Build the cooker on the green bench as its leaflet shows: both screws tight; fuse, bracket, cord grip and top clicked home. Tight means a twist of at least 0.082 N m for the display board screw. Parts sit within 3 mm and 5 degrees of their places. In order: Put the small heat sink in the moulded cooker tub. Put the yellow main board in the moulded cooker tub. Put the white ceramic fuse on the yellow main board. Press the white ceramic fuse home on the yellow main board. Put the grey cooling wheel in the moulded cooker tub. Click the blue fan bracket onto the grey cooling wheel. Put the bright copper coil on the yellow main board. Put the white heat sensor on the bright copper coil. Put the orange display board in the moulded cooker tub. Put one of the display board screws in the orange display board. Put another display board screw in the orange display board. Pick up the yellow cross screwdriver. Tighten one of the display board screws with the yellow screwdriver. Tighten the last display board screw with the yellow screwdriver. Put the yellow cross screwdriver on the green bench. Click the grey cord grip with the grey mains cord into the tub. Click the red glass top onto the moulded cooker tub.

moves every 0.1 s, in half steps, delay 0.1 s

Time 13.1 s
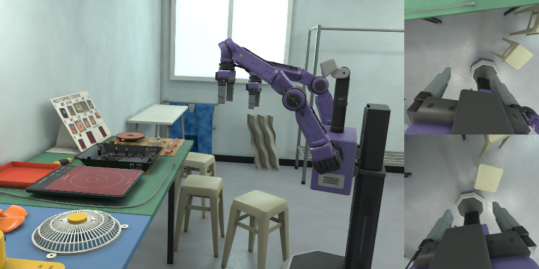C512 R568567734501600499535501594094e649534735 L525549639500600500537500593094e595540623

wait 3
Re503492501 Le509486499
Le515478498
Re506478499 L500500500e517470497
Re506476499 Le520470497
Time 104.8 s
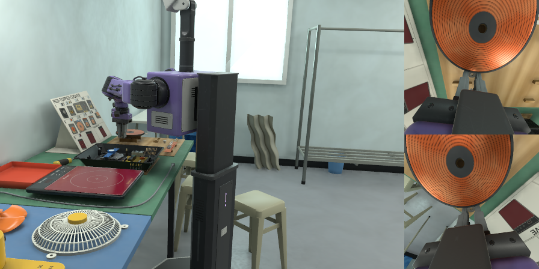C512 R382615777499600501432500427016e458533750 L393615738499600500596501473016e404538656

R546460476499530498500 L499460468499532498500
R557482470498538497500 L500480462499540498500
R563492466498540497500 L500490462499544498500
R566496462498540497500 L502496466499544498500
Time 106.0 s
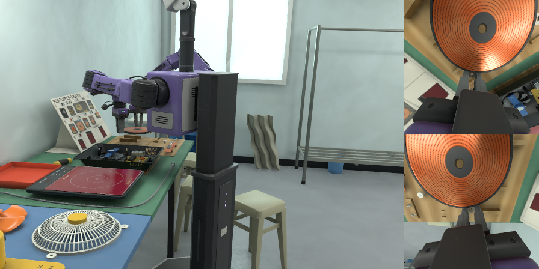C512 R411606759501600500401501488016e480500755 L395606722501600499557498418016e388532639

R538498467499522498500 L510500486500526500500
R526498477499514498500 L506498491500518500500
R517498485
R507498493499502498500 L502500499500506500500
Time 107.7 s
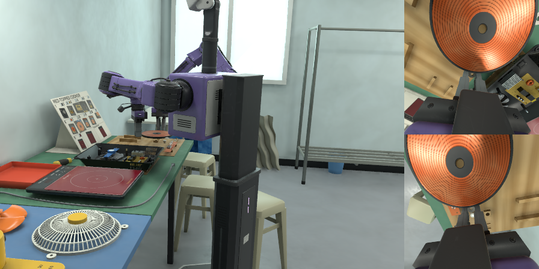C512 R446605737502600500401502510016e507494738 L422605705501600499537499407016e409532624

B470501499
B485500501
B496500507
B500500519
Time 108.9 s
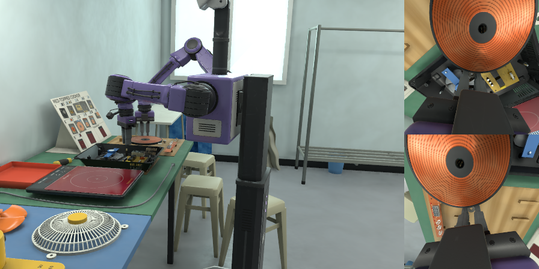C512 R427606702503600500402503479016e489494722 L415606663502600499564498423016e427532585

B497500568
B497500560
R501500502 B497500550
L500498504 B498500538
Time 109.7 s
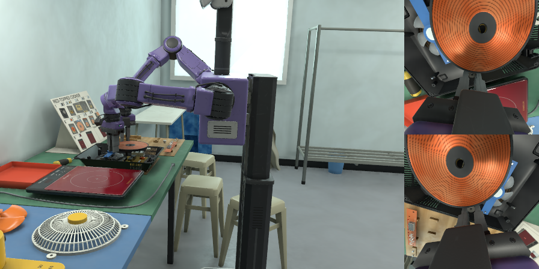C512 R412606672502600501411502455016e463494706 L409606632502600500581498442016e443532557

hold
hold
hold
L500498500
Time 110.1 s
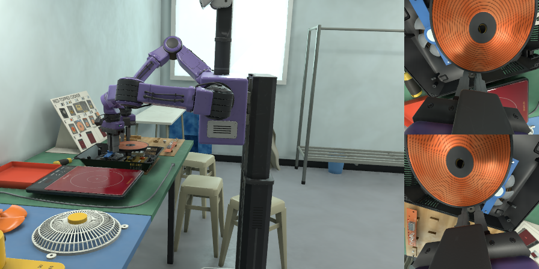C512 R412606673502600501411502455016e463494706 L409606632502600500581498441016e443532557

hold
hold
R505512497502500499500 L507512496502500499500
R509524492502498499500 L512526493
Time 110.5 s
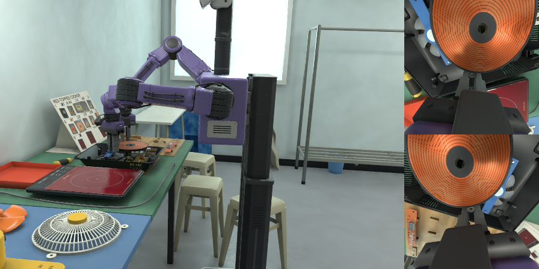C512 R412606673502600501411502455016e463494706 L409606632502600500581498441016e443532557

R509530492 L512532493
R504524495 L507524496
R502514499 L503514498
hold
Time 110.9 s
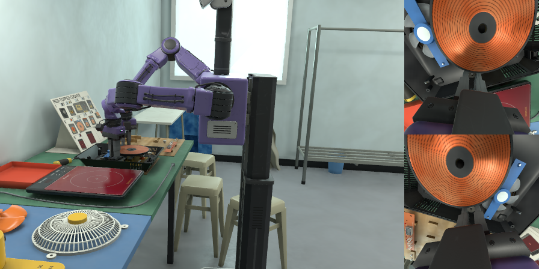C512 R413610671503600501411503455016e461496704 L410611631502600501581499442016e442534556

L501500502500500500500
R500500500
hold
hold
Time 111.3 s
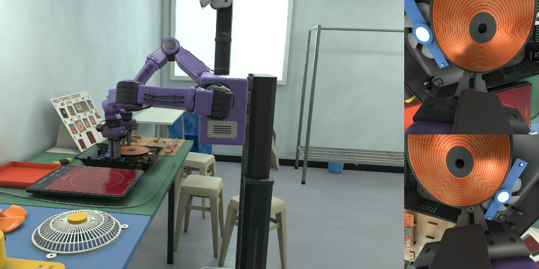C512 R413611672503600501411503454016e461496704 L410611631502600501582499442016e442535556

R500500500 L500500500
R500504500502500499500 L503504501502500499500
R500508500 L503510501
R500510500 L503512501
R500512500502500499500 L500512500
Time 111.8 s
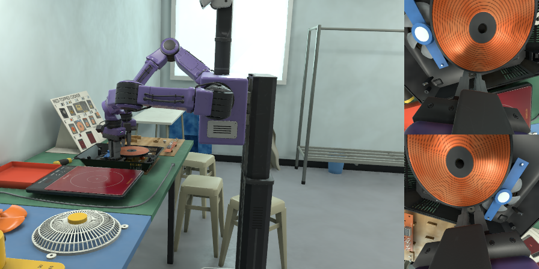C512 R413612672503600502411503454016e460497704 L411612631502600501582499442016e442535556

R500512500 L500512500
R500514500 L500514500
R500514500 L500514500
hold
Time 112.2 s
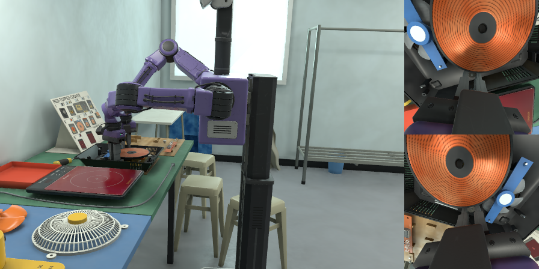C512 R413614672504600502411504455016e459498703 L411615631503600501582498442016e442536556

L502506499
hold
hold
R500500500500500500500 L500500500
hold
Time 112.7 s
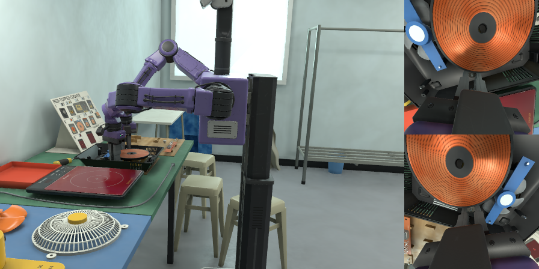C512 R413615672503600502411503455016e459498703 L411615631502600501582499442016e442536556

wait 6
R500500500500500500515 L500500500500500500515
R500500500500500500510 L500500500500500500510
hold
hold
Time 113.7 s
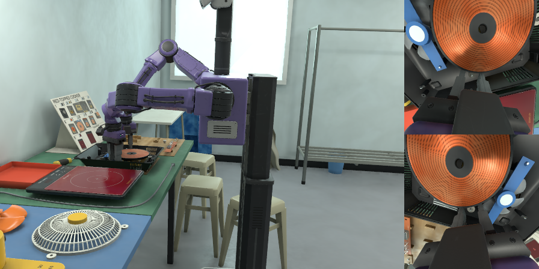C512 R413615672503600502411503455031e459498703 L411615631502600501582499442030e442536556

hold
hold
R502478499 L502478499
R503456501 L501452497
R506446510502506499500 L500422488500496500500
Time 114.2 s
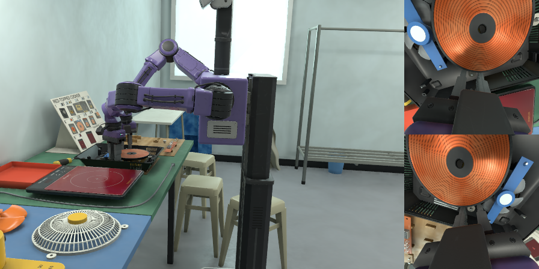C512 R413613671503600502411503455026e459497703 L410613631502600501582499442026e442536556

R513456525502518499500 L503408475500492500500e506450468
R523474552502538499500 L506412449500484500500e510448444
R533488576500558500500 L508428422499478498500e517452421
R542498599500576500500 L511448397497470499500e526456404
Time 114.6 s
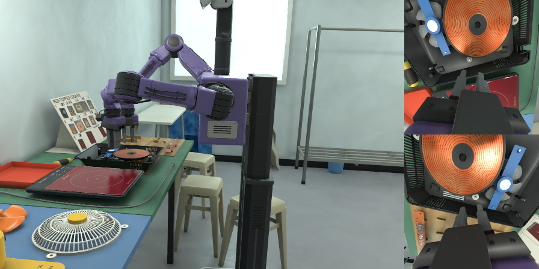C512 R415606676503600502407504464026e465492706 L411600627502600502584499446026e443527550

R549500610501584502505 L514464381497466499503e534464395
R553500616503588501500 L515472373497462499500e543468391
R554498617503590501504 L514474371497462499503e550474394
R554500617503590501500 L513476372497462499500e556480400
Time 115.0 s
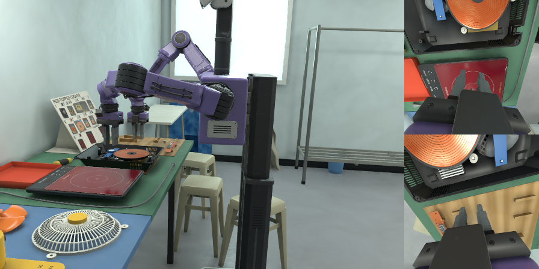C512 R424606697503600501402503521026e474487711 L413591604501600501594500467031e449520532

R554502617503590501506 L512474375497462499503e562484406
R554502617502590499500 L514476378497462499500e566488412
R553500616503590501500 L515476383497464499500e567494419
R555498619503590501500 L512480398497468499500
